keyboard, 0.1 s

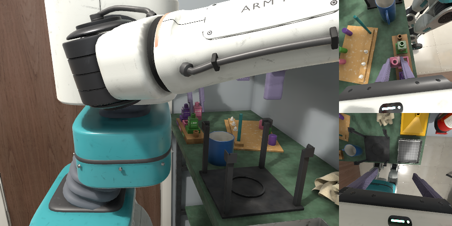R 149 95 458, 0 100 0, 6 0 -100, 128. L 114 339 1051, 8 90 -42, -99 1 -16, 33. Base. Camera 427, 0 32 95, 100 -1 0

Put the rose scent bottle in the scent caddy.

L> a7 f2 s1 x9
